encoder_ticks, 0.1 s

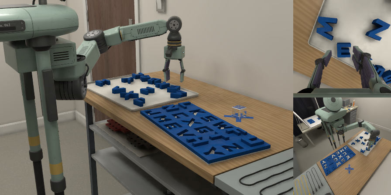R joints -55 106 80 89 74 100 109, 755 76 74, 0 0 -100, -57 82 0, 60. Torso joints 541. Base. Camera -225 -1324 517, 49 82 -30, 86 -51 -2
1426,3255,2954,3055,2886,3188,3284,60,541,0,0,2048

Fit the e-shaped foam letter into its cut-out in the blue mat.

1422,3252,2961,3053,2896,3185,3287,60,541,0,0,2048
